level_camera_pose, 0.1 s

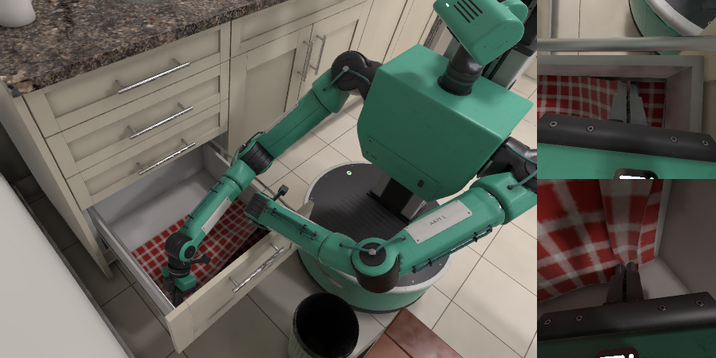R -164 1139 414, -5 85 -53, 72 -34 -61, 2. L 117 1036 696, 25 86 44, 60 22 -77, 2. Camera 1353, 8 76 64, 99 -11 0
R459785354495585447572466439002 L529759424525586544560522423002

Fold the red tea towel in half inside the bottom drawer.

R459785354495585447572466439017 L529759424525586544560522423017
